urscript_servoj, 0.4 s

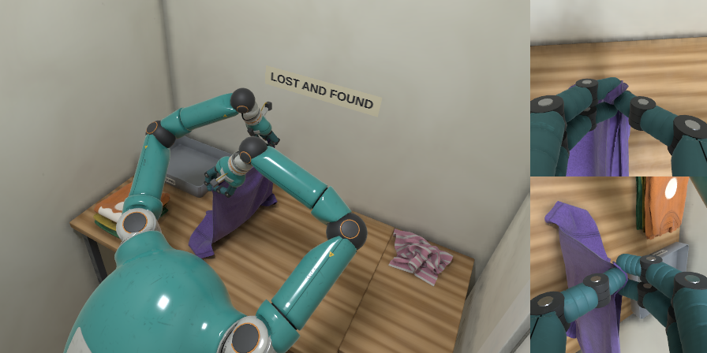R joints 144 36 -59 98 118 -72 3, 323 181 1102, -10 57 -82, -14 80 58, 0, tips 0 -2 140, 12 6 144, -12 4 144. L joints 134 75 -61 94 -92 98 -33, 602 231 1105, 51 -2 -86, 12 -99 9, 0, tips 0 4 142, 12 -6 144, -12 -8 146. Torso joints 336. Base. Camera -233 -552 1885, 56 54 -63, 71 -70 4
servoj([2.5058, 0.6282, -1.0265, 1.7172, 2.0534, -1.2513, 0.0480]) # right
rq_move(255) # right
set_thumb([0.000, -0.002, 0.140]) # right
set_index([0.012, 0.006, 0.144]) # right
set_middle([-0.012, 0.004, 0.144]) # right
servoj([2.3308, 1.3094, -1.0724, 1.6338, -1.5973, 1.7034, -0.5695]) # left
rq_move(255) # left
set_thumb([0.000, 0.004, 0.142]) # left
set_index([0.012, -0.006, 0.144]) # left
set_middle([-0.012, -0.008, 0.146]) # left
set_torso([0.336])
set_base([0.000, 0.000, 0.0000])

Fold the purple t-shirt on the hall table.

servoj([2.4185, 0.7571, -1.0642, 1.8843, 2.0464, -1.2694, 0.0309]) # right
set_thumb([0.000, 0.016, 0.129]) # right
set_index([0.012, -0.012, 0.135]) # right
set_middle([-0.012, -0.012, 0.135]) # right
servoj([2.2991, 1.1583, -1.1364, 1.6342, -1.6530, 1.7163, -0.4299]) # left
set_thumb([0.000, -0.009, 0.134]) # left
set_index([0.012, 0.006, 0.138]) # left
set_middle([-0.012, 0.007, 0.138]) # left
set_base([0.000, 0.000, 0.0001])
